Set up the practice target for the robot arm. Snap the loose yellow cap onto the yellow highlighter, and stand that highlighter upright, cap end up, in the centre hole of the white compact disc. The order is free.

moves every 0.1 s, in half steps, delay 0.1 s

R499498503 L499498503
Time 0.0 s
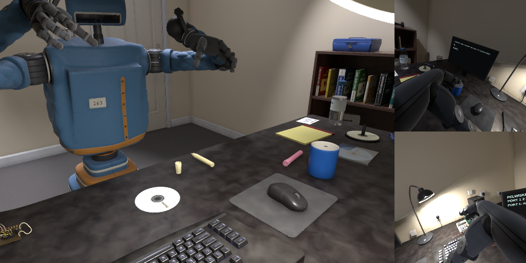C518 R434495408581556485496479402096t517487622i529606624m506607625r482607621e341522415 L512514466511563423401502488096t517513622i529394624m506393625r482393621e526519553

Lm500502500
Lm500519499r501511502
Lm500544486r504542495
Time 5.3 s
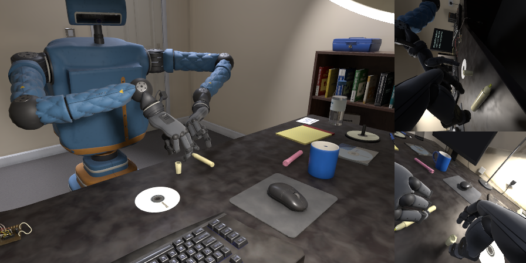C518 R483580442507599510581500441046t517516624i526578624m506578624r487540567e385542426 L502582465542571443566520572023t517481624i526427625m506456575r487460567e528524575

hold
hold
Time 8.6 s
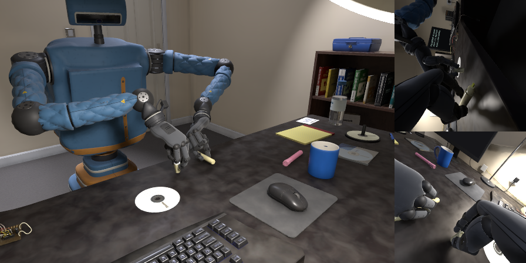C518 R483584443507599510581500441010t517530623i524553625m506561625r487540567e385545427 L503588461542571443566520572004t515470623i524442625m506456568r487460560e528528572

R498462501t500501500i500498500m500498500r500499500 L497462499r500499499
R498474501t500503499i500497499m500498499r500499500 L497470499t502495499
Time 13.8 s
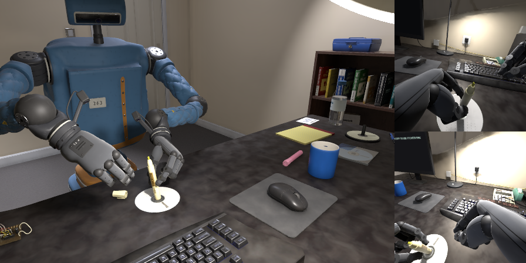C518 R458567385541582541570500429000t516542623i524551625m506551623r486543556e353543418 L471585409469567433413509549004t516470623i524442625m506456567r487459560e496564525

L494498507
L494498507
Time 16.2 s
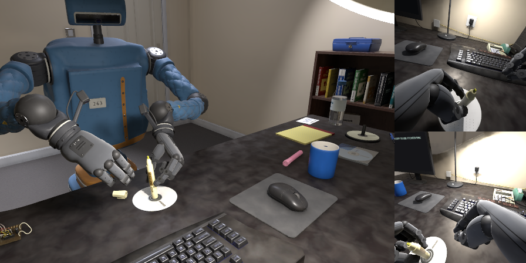C518 R458567385541582541570500429000t517538624i524558627m506547619r486543557e353543418 L470585410455570444414484548004t515470623i524443625m506456568r487458560e497560522

Rt498459500i504544498m500496459r500498508
Rt502465497m500504470r500498507
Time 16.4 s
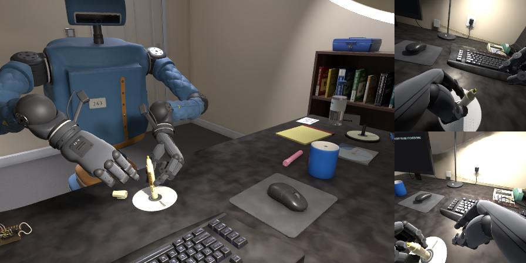C518 R458567385541582541570500429024t516520627i527582629m506538597r487542560e353543418 L470585410455570444414484548004t515470623i524443625m506456568r487458560e497560522

Rt502475495i502516496r500499505
Rt501486496
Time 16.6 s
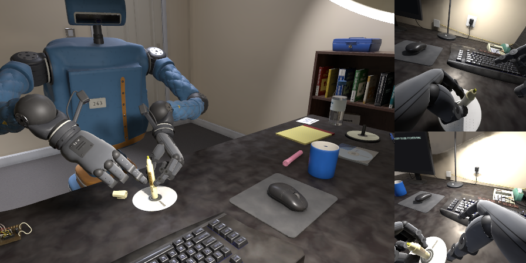C518 R458567385541582541570500429057t517497625i528598626m506543577r487540565e353543418 L470585410455570444414484548004t515470623i524443625m506456568r487458560e497560522

Rt500493498
hold
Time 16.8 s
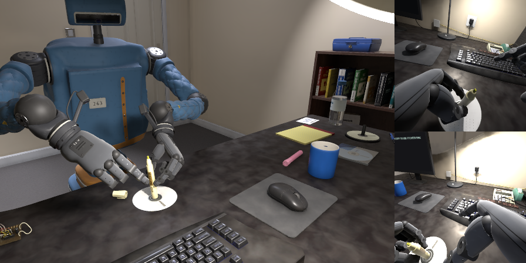C518 R458567385541582541570500429069t517489622i529605624m506544575r487540566e353543418 L470585410455570444414484548004t515470623i524443625m506456568r487458560e497560522

R498498505497492499500t500512501i499494501 L501498502t502494499i500505498r500500499
R494502511493476499500t500512502i499488501 L502498499t502493499i500506498m500500499
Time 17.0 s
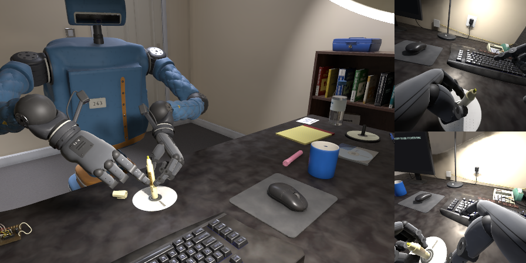C518 R458567385540582541571500430070t517488622i529605624m506544575r487540566e353543418 L470585410455570444414484548004t515470623i524443625m506456568r487458560e497560522

R490506517488460499500t500511501i499488501 L505498498t502494499m500500498
R486508524483446496500t500510500i499488500 L507498497t502493498r500500499
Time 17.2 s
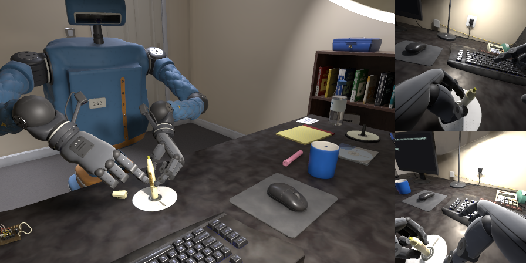C518 R457568386536583542579497438055t517498624i528595625m506544575r487540566e354544418 L470585409455570444414484548004t515470623i524443625m506456567r487458560e497560522

R483508527483438496500t500512500i499488500 Lt501496499i500504499
R484508529481436497500t500512500i499489500 Lt501495499m500500501
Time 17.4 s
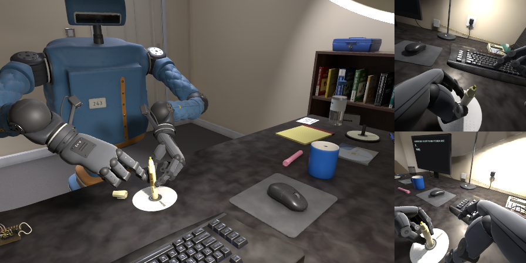C518 R455570389528586544590493457045t517504624i527588625m506544575r487540566e357545418 L471585409455570444414483548004t516470623i524443625m506456566r487458559e497560521

R484508529481436495500t500511500i499489500 L501498502t501496499r500500501
R482508530481436497500t500505500i500498500 Lt501495499
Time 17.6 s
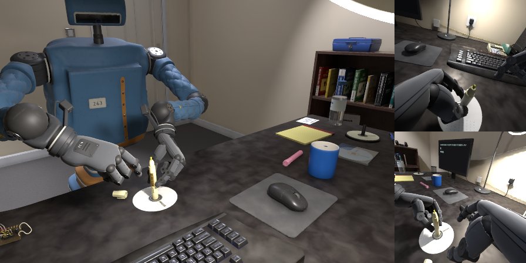C518 R453571391518588543598489481034t517511624i527581625m506544575r487540566e361544419 L471585409455570444414484548004t516470623i524442625m506456567r487458559e497560521

R483506531481436497500i500497500m500500499
R483506531481436495500t500497500i500497500m500501500e553474505
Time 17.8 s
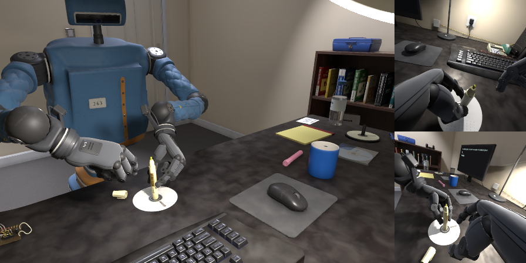C518 R451572394509591540599487507029t517515624i526578625m506544575r487540566e366543419 L471585409455570444414484548004t516470623i524442625m506456567r487458560e497560521

R482510530481436497500t500502500i500495500m500500501 Lm500500501
R482510530481438497500t500504500m500500501
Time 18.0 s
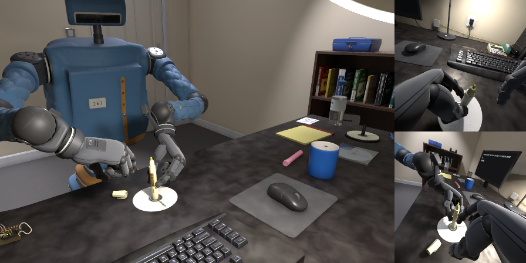C518 R449574397501594535594487531030t517514624i526576625m506544575r487540566e371540420 L471585409455570444414484548004t516470623i524442625m506456567r487458560e497559521

R486512532481438497500
R488516532481436497500t500501500i500497500m500500499
